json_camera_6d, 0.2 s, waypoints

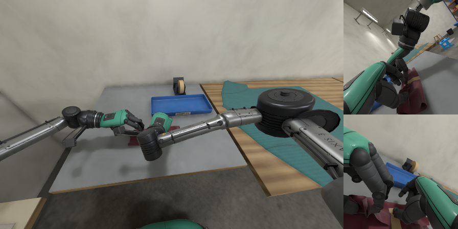R -61 56 517, -7 38 92, 22 -89 39, 16, tips 15 25 124, 16 70 126, 6 43 74, -10 40 66, -21 39 59. L -142 72 474, 59 53 61, -80 50 34, 22, tips 15 -28 124, 23 -65 125, 6 -66 125, -10 -40 66, -22 -39 59. Base. Camera 430, 3 -72 -69
{"right": {"position": [-0.061, 0.056, 0.517], "rotation": [-0.972, -0.234, 0.022, 0.223, -0.893, 0.391], "gripper": 0.016, "thumb": [0.015, 0.025, 0.124], "index": [0.016, 0.070, 0.126], "middle": [0.006, 0.043, 0.074], "ring": [-0.010, 0.040, 0.066], "little": [-0.021, 0.039, 0.059]}, "left": {"position": [-0.142, 0.072, 0.474], "rotation": [0.124, 0.688, -0.715, -0.797, 0.498, 0.341], "gripper": 0.022, "thumb": [0.015, -0.028, 0.124], "index": [0.023, -0.065, 0.125], "middle": [0.006, -0.066, 0.125], "ring": [-0.010, -0.040, 0.066], "little": [-0.022, -0.039, 0.059]}, "base": [0.000, 0.000, 0.000]}

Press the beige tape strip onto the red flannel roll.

{"right": {"position": [-0.061, 0.057, 0.519], "rotation": [-0.972, -0.233, 0.023, 0.223, -0.893, 0.390], "gripper": 0.021, "thumb": [0.015, 0.020, 0.125], "index": [0.015, 0.069, 0.126], "middle": [0.006, 0.043, 0.074], "ring": [-0.010, 0.040, 0.066], "little": [-0.021, 0.039, 0.059]}, "left": {"position": [-0.143, 0.072, 0.474], "rotation": [0.125, 0.687, -0.716, -0.797, 0.499, 0.340], "gripper": 0.016, "thumb": [0.015, -0.033, 0.124], "index": [0.023, -0.062, 0.125], "middle": [0.006, -0.062, 0.125], "ring": [-0.010, -0.041, 0.066], "little": [-0.021, -0.039, 0.059]}, "base": [0.000, 0.000, 0.000]}
